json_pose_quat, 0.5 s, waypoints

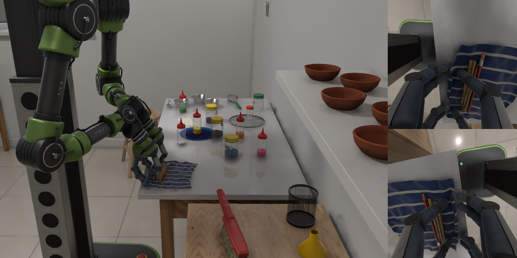R 238 -58 21, 1 0 -100, -100 5 -1, 15, tips 0 -17 145, 12 15 146, -12 16 146. L 243 52 21, 0 0 -100, 100 -5 0, 17, tips 0 18 146, 12 -17 147, -12 -17 147. Base. Camera 507 -1347 728, -7 93 -37, 100 7 -1
{"right": {"position": [0.238, -0.058, 0.021], "rotation": [0.002, -0.690, 0.724, -0.004], "gripper": 0.015, "thumb": [0.000, -0.017, 0.145], "index": [0.012, 0.015, 0.146], "middle": [-0.012, 0.016, 0.146]}, "left": {"position": [0.243, 0.052, 0.021], "rotation": [0.001, -0.723, -0.691, 0.001], "gripper": 0.017, "thumb": [0.000, 0.018, 0.146], "index": [0.012, -0.017, 0.147], "middle": [-0.012, -0.017, 0.147]}, "base": [0.000, 0.000, 0.000]}

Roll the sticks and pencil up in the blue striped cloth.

{"right": {"position": [0.238, -0.058, 0.016], "thumb": [0.000, -0.017, 0.146], "index": [0.012, 0.016, 0.147], "middle": [-0.012, 0.016, 0.147]}, "left": {"position": [0.242, 0.053, 0.016], "thumb": [0.000, 0.018, 0.145]}}
